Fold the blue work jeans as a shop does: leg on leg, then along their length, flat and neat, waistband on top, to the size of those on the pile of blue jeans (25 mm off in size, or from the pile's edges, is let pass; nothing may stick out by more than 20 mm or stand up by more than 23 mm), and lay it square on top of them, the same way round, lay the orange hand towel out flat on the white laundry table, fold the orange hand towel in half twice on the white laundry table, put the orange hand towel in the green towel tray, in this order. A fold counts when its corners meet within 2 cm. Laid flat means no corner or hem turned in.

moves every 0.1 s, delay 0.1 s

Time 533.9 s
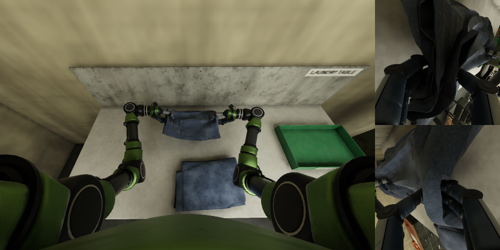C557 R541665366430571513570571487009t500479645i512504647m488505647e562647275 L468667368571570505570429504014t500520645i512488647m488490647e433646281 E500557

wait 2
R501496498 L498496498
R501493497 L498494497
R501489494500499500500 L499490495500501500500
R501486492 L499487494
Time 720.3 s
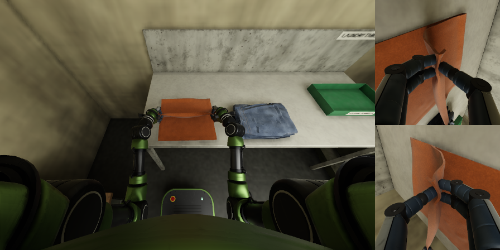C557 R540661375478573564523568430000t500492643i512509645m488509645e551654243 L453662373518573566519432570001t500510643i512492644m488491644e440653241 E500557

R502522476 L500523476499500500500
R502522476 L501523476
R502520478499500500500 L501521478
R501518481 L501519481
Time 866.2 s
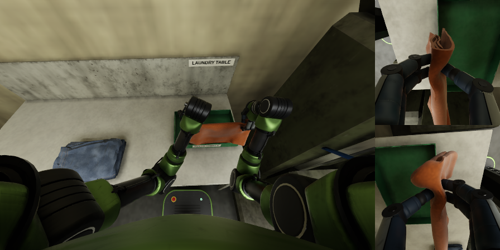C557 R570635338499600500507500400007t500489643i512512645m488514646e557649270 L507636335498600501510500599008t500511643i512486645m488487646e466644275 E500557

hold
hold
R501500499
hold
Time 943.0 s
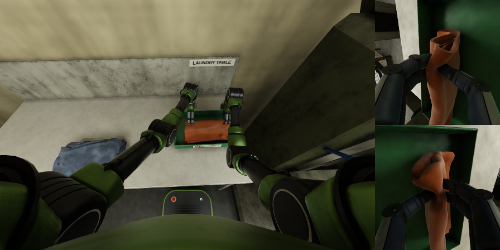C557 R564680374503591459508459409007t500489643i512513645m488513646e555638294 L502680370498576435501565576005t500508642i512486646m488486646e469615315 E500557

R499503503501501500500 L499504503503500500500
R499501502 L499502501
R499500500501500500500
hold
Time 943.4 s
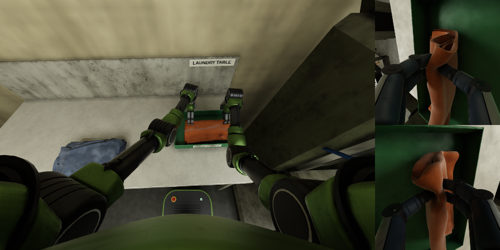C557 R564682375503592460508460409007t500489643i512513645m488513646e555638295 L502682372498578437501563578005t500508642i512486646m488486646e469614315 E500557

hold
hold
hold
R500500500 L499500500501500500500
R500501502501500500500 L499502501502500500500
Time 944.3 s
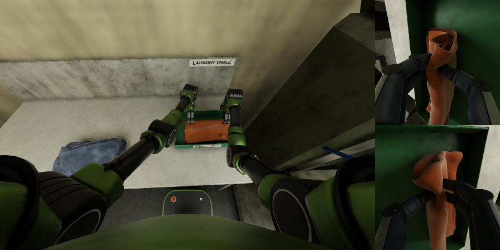C557 R564683377503592462509462408007t500489643i512513645m488513646e555638295 L502684373498580440501560580005t500508642i512486646m488486646e469615314 E500557

R500511507503500500500 L498509508507500500500
R500511507503500500500 L499510508508500500500
R500511507504500500500 L499510508508500500500
R500510507504500500500 L499510508508500500500
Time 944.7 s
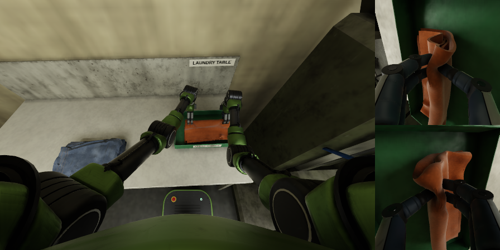C557 R565687379502594465508465407008t500489643i512513645m488513646e556637295 L502687376498584446502554584005t500509642i512486646m488487646e469616314 E500557

R500510508505500500500 L498510508508500500500
R500510508504500500500 L499511508509500500500
R500511508504500500500 L499511508509500500500
R499510508504500500500 L499511507509500500500
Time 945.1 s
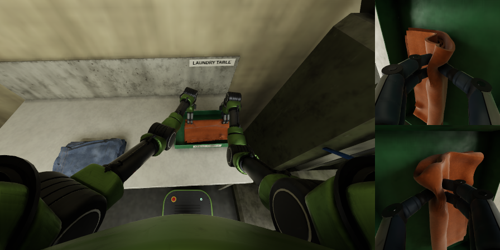C557 R565691382502595469508469405008t500489643i512513645m488513646e556637296 L502691380498589454502546589005t500509642i512487646m488487646e469618312 E500557

R499511508504500500500 L499511507509500499500
R498510508505500501500 L499510507509500499500
R499511507505500501500 L499510507509500500500
R499510507 L499511507509500500500
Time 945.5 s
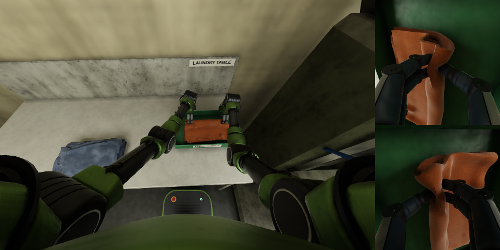C557 R565695385501596473508473404008t500488643i512513645m488513646e556637296 L502695383499593463502537593005t500509643i512487646m488487646e468621310 E500557

R500511508504501500500 L499511507510500500500
R499510508505501500500 L499511508510500500500
R499510508505500500500 L499511508510500500500t500487494
R499510507506500500500 L499511508510500500500
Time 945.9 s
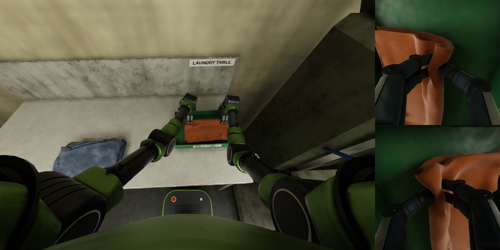C557 R565698388501597478508478403008t500488643i512513645m488513645e556637297 L502699386499596473502527596006t500510643i512487646m488487646e467624307 E500557

R499510507506500500500 L499509506510500500500
R499509505506500501500 L499508505509500500500
R499507503505500501500 L499506503507500499500
R500505502504500500500 L499504502506500499500
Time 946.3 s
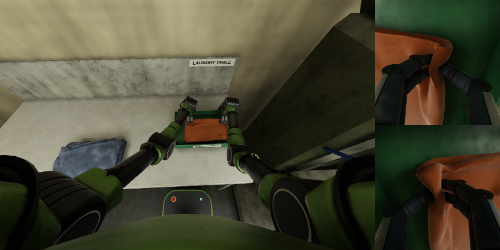C557 R565702391500599483508483402008t500488643i512512645m488513645e556637296 L502703389499599483502517599006t500510643i512487646m488488646e467627305 E500557

L499503501
hold
R499500500501500500500
hold
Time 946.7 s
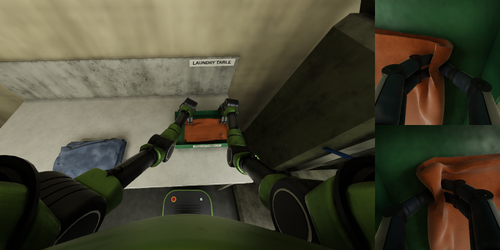C557 R565703392501599486508486401008t500488643i512512645m488513645e556638296 L502704390499599487502513599006t500510643i512487645m488488645e466628303 E500557

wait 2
R498499499 L498499498
R496499498500499500500 L496500497
R492498498500498500500 L493500496
R489497497500497500500 L490499495500500501500
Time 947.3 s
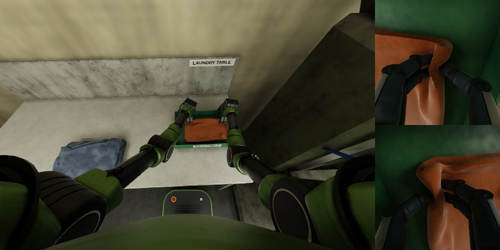C557 R564703392500599486508486401007t500488643i512512645m488512645e556638295 L502704390499599487502513599006t500510643i512487645m488488645e466629303 E500557

R486497496500496500500 L487499494i500513495
R484497494500496500500 L485499492499499501500
R482498493499496500500 L483498492498499500500
R481497491498496500500 L483497492497500500500
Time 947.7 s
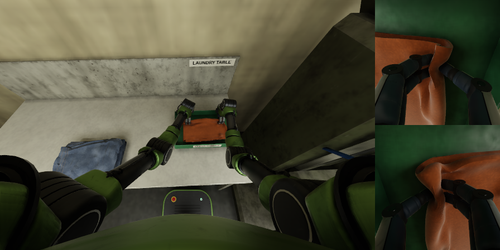C557 R560702391501599486513486402007t500488643i512512645m488512645e554638294 L498704388499599486501514599006t500510643i512487645m488488645e464631301 E500557

R483496491496496499500 L483496491496500500500
R485494490495496499500 L485494491495500500500
R488491490494497499500 L487492490493500500500
R490488489494497499500 L489489489491500500500
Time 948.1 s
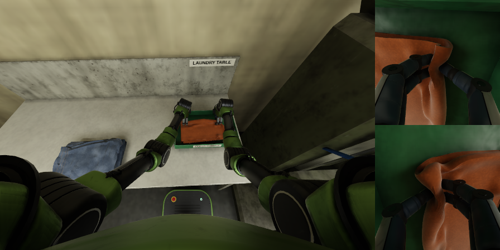C557 R555701388503598482517482403007t500488643i512512645m488512645e552639294 L493702385499598482501518598006t500510643i512487646m488488645e462633299 E500557

R492487489494498499500 L492487489490500500500
R494487489494498499500 L494486490489500500500
R495486490495499499500 L496485491488500500500
R496485490495499499500 L497484491488500500500
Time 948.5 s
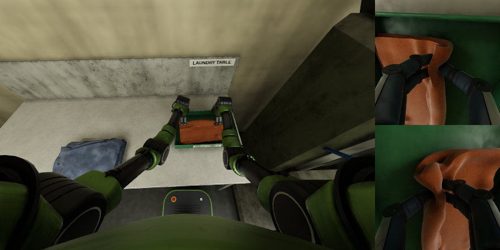C557 R552698385504597475519475405007t500488643i512513645m488513645e551639294 L490698382499596471501529596005t500510643i512487646m488487646e461632301 E500557

R497484490495499499500 L498484490488500500500
R498484489495499499500 L499484490488500500500
R499483489495499499500 L498484490489500500500
R499483489495499499500 L498484490489500500500
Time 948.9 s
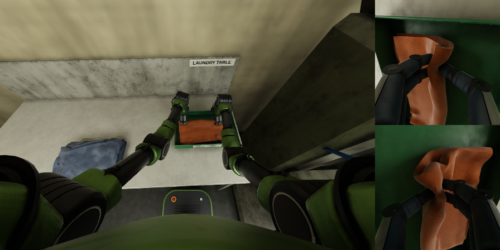C557 R551693382505595471519470407007t500488643i512513645m488513645e551639294 L490693379498591458501542591005t500509643i512487646m488487646e461628305 E500557

R499483490495499500500 L498483490490500500500
R498483490496500500500 L498484489490500500500
R498484489496500499500 L498483490490501500500i500514494
R499484488496500499500 L498484490490501500500
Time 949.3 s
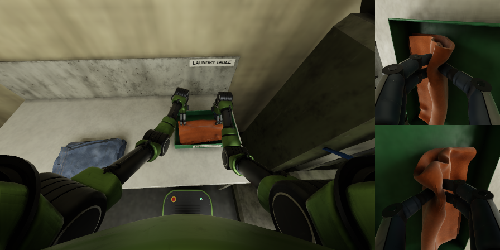C557 R551687378506594466520465408007t500489643i512513645m488513645e551639294 L489688375498586448501552586005t500509642i512487646m488487646e462625308 E500557

R499484488496499499500 L499484489491500500500
R499484489496499499500 L499484488491500500500
R498485489 L500485487492500500500
R498485488497500500500 L499485488492500500500
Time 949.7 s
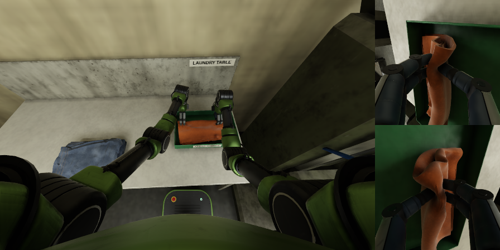C557 R551683375507592462520461410007t500489643i512513645m488513646e550639293 L489683372498580440501560580005t500509642i512487646m488487646e462623310 E500557

R498485487496500500500 L500485488493500500500
R498485487 L500485488493500500500
R499485487497500499500 L500485488493500500500
R499485487 L499485488494500500500
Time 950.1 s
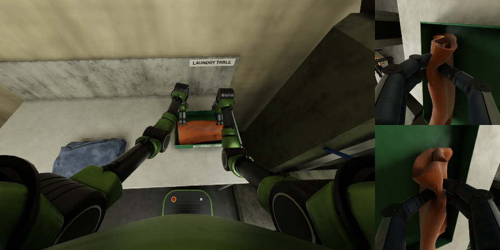C557 R550678371507591459520459411007t500489643i512513645m488513646e550639293 L489678368498575434501566575005t500508642i512486646m488487646e462622311 E500557

R499485488498500499500 L499485488494500500500
R499486488 L498485488495500500500
R499486487498499500500 L498485487495500500500
R500486487 L499486487496500500500
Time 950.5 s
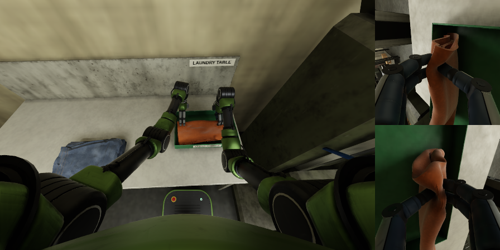C557 R550674367508590458519457412007t500489643i512513646m488513646e550640291 L489674365498570429501571570005t500508642i512486646m488487646e462622311 E500557

R500486489 L499488488
R500488490499500500500 L499489489
R499490492 L499491492
R499492494 L499493494
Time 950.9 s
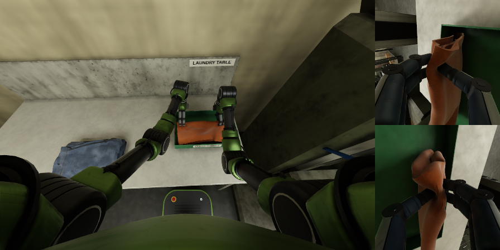C557 R550670364508590457520456412007t500489643i512513646m488513646e550641290 L489670361498569427501573569005t500508642i512486647m488487646e462624309 E500557

R499495496 L499495496
hold
hold
hold
hold
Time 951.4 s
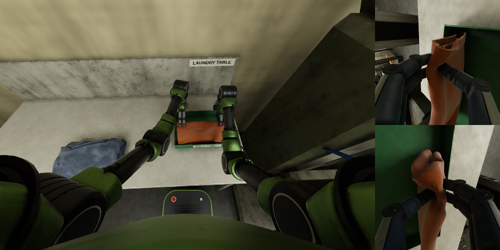C557 R550668363508590457520456412007t500489643i512513646m488513646e550641290 L489668360498568427501573568005t500508642i512486647m488487646e461625308 E500557

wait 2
R499499499 L499499499
R498499499 L498499499
R497499499 L496499499
R496499499500499500500 L494500499
R495499499 L493500499
R494499500 L492500499
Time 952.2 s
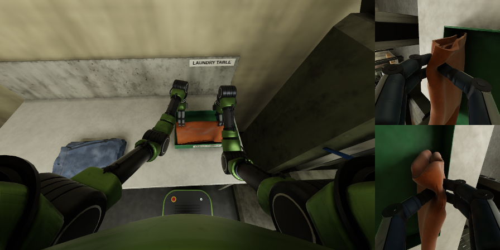C557 R549668363508590457520456413007t500489643i512513646m488513646e549641290 L487668361498568427501573568005t500508642i512486647m488487646e461625308 E500557

R493498500501499500500 L492500500
R493498500501498500500 L491500500
R492499500 L491500500
R492499500500498500500 L491499500
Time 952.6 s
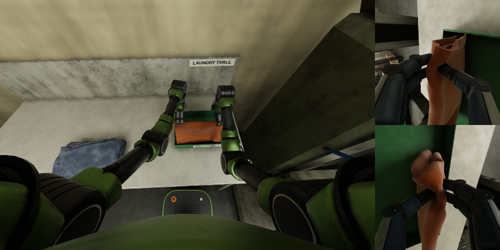C557 R547668363509590457521457413007t500489643i512513646m488513646e549641290 L485669361498568427501573568005t500508642i512486647m488487646e460626308 E500557

R493499500500498500500 L493499500
R494499500 L494499500
R495500500500498500500 L496500500
R496500500 L496500500
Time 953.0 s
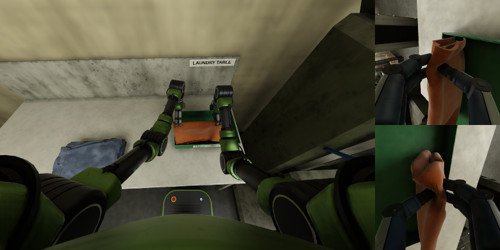C557 R545668364510590458523457413007t500489643i512513646m488513646e548641290 L483669361498568427501573568005t500508642i512486647m488487646e459626308 E500557

R497499499
hold
hold
hold
L500499498
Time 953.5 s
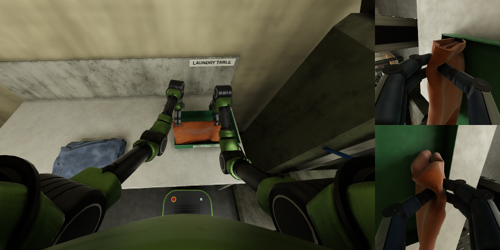C557 R544668364510590458524457413007t500489643i512513646m488513646e547641290 L482669362498568427501573568005t500508642i512486647m488487646e459626308 E500557

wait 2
R500501500 L500500500
R500502501 L500501501
R500504503 L500503503500501499500
R499505505 L500504504
R499507507 L500506506
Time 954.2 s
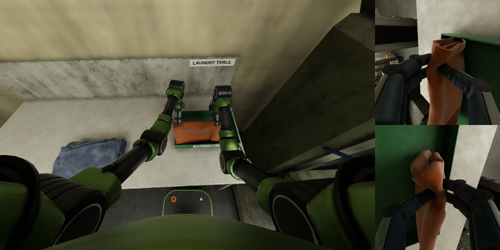C557 R544669364510590458524456413007t500489643i512513646m488513646e547641290 L482670362498568427501573568005t500508642i512486647m488487646e459626309 E500557

R499508509 L500508507501500500500
R500510509 L499508508502500500500
R500510509 L499509508503500500500
R500510508 L499509508504500500500
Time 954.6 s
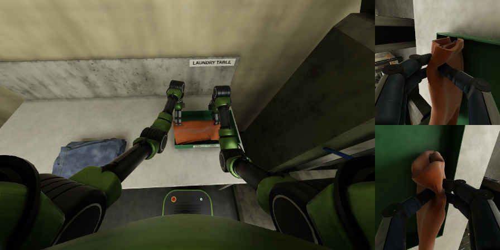C557 R544672367510590457524456413007t500489643i512513646m488513646e547640292 L483672365498569427502573569005t500508642i512486647m488487646e459624311 E500557

R500509508501500500500 L499510508504500500500
R500509508 L499510508505500500500
R500510509 L498511508505500500500
R500510508502500500500 L499511508505500500500
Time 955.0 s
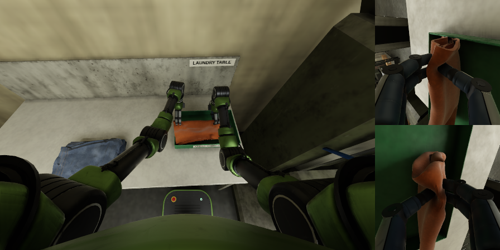C557 R544675370510590458524457413007t500489643i512513646m488513646e547639294 L482676368498572430502570572005t500508642i512486647m488487646e459623312 E500557

R500511508 L499511508506500500500
R500511508503500501500 L500510507506500500500
R500511508 L500510507506500500500
R501511508503500501500 L500511507506500500500
